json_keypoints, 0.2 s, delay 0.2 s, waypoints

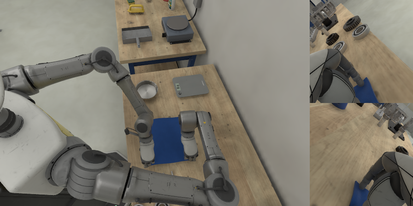R 421 -453 917, -2 -2 -100, -71 -70 3, 21, tips 14 25 134, 16 78 136, 6 47 80, -11 43 71. L 263 -281 917, -2 -2 -100, 71 70 -3, 20, tips 14 -25 134, 17 -76 135, 7 -47 80, -11 -44 71. Camera 140 -428 1807, 42 30 -86, 58 -82 0
{"right": {"points": [423.1, -450.8, 1037.1, 435.5, -439.1, 916.6, 406.5, -467.6, 917.7], "thumb": [14.5, 25.5, 133.6], "index": [16.0, 77.6, 135.5], "middle": [6.5, 47.1, 80.2], "ring": [-10.9, 43.3, 71.4]}, "left": {"points": [264.7, -278.6, 1037.0, 277.2, -266.9, 916.5, 248.4, -295.3, 917.6], "thumb": [14.4, -25.2, 133.6], "index": [16.5, -76.5, 135.1], "middle": [7.1, -47.2, 79.9], "ring": [-11.1, -43.6, 71.0]}}

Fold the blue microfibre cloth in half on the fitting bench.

{"right": {"points": [423.2, -450.9, 1032.9, 435.4, -439.5, 912.2, 405.9, -469.0, 913.7], "thumb": [13.5, 23.4, 134.5], "index": [16.6, 77.1, 134.7], "middle": [6.3, 47.4, 79.8], "ring": [-10.9, 43.3, 71.1]}, "left": {"points": [264.3, -277.3, 1032.1, 269.9, -272.9, 911.7, 253.5, -288.9, 912.6], "thumb": [15.4, -37.7, 131.6], "index": [17.6, -65.2, 133.0], "middle": [7.1, -47.2, 75.8], "ring": [-11.1, -43.5, 68.6]}}
